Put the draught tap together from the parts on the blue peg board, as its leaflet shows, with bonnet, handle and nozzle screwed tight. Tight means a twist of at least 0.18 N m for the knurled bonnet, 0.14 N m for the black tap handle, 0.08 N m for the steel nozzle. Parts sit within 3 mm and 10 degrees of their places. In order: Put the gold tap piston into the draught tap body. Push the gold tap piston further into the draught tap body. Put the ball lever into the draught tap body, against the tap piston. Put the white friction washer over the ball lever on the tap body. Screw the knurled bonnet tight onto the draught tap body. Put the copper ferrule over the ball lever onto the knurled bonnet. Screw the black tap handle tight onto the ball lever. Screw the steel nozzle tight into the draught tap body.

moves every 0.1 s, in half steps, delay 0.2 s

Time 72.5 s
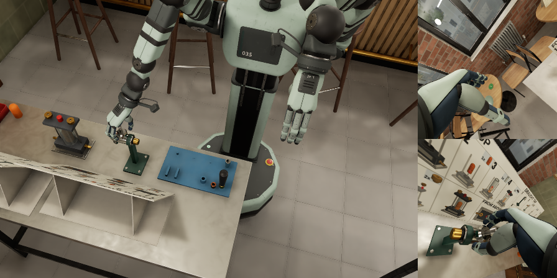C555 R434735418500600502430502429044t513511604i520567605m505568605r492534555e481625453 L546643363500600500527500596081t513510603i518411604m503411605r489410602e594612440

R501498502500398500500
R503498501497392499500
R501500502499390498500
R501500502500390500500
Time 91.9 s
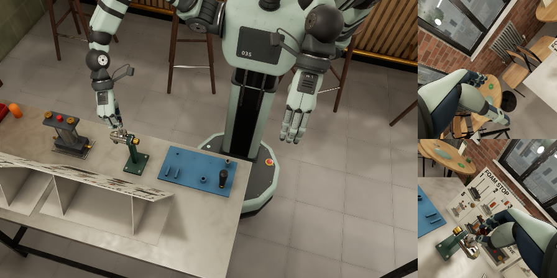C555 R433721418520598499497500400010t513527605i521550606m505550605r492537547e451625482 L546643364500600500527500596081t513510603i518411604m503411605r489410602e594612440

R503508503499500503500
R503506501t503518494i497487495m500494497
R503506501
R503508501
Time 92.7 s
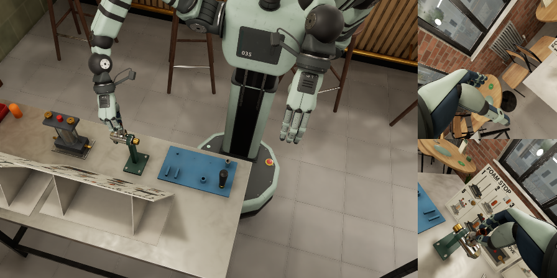C555 R433725417517598498498498400010t513526605i521550606m505549605r492537547e450626480 L546643364500600500527500596081t513510603i518411604m503411605r489410602e594612440

R503508501
R503510501
R503508501
R503508501
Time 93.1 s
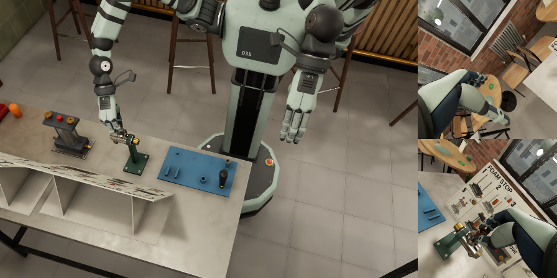C555 R433727417517598498498498400010t513526605i521550606m505549605r492537547e449627479 L546643364500600500527500596081t513510603i518411604m503411605r489410602e594612440

R503508503
R503508503
R503508503
R503508503
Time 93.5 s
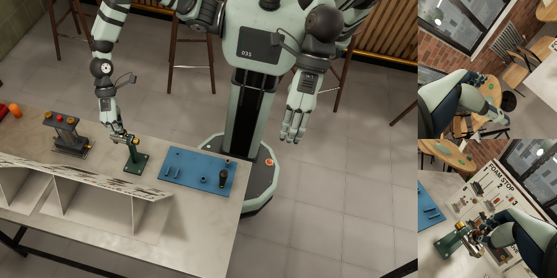C555 R433730418517598498498498400010t513526605i521550606m505549605r492537547e448629479 L546643364500600500527500596081t513510603i518411604m503411605r489410602e594612440

R503508501
R503506501
R503498501
hold
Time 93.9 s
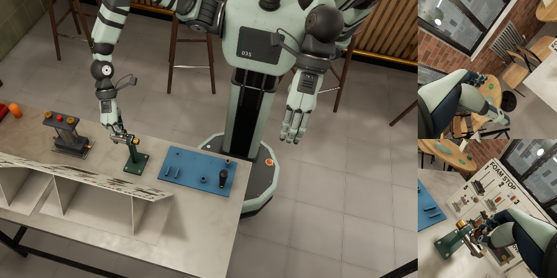C555 R433731417517598498498498400010t513526605i521549606m505549605r492537547e448630478 L546643364500600500527500596081t513510603i518411604m503411605r489410602e594612440

hold
hold
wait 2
R502498504t502517494m500495498
Rt501508498i498494498m500498499
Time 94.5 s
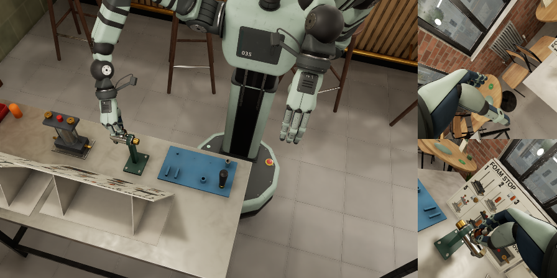C555 R433731417517598498498498400010t513526605i521549606m505549605r492537547e448630478 L546643364500600500527500596081t513510603i518411604m503411605r489410602e594612440

R503496503t500499500i499500500m500499500
Ri500501500m500501500
hold
R503498501t501500500i500501500m500501500
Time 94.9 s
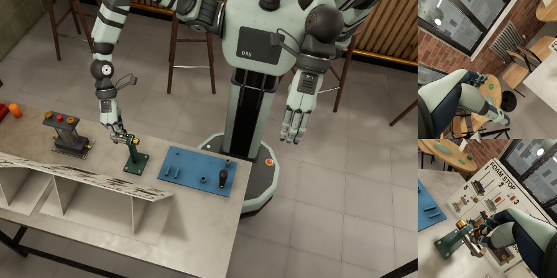C555 R433731418517598498498498400013t513524605i521550606m505550605r492537547e448630478 L546643363500600500527500596081t513510603i518411604m503411605r489410602e594612440

Rt501499500i500501500m500502500
Rt500495499i500506499m500506499r500500501
Rt500493499i499510499m500509500r500499504
Rt500491499i499511499m500511500r500497505
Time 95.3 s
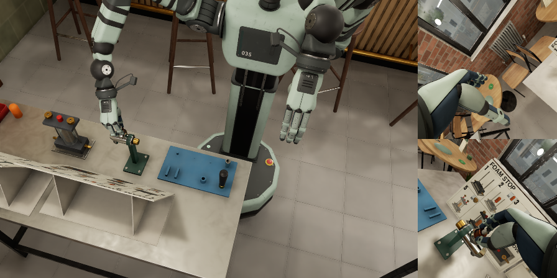C555 R433731418517598498498498400016t513523605i521552606m505552605r492537547e448630478 L546643364500600500527500596081t513510603i518411604m503411605r489410602e594612440

Rt500491500i499510500m501511501r500498506
Rm501507500
R501496502r500500503
R503480503m500501500r500500502
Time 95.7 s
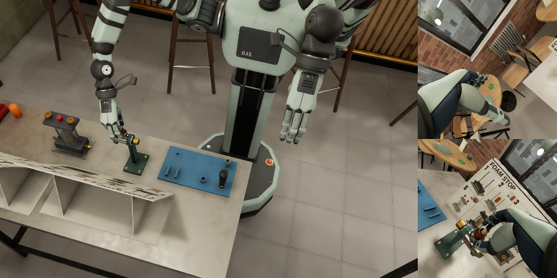C555 R433731418517598498498498400038t513514604i520565605m505565605r492534553e448630478 L546643364500600500527500596081t513510603i518411604m503411605r489410602e594612440

R505462502
R515456500501498502500
R529460496501494502500
R557474486499488503500
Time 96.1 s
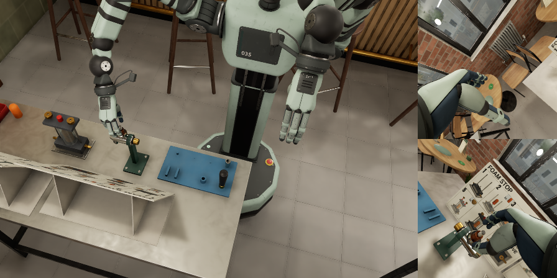C555 R433726418517599498498498400043t513511604i520566605m505567605r492534555e449627479 L546643364500600500527500596081t513510603i518411604m503411605r489410602e594612440

R589488474500480504500
R610506466501474506500
R622520465501472506500
R627530465499472507500
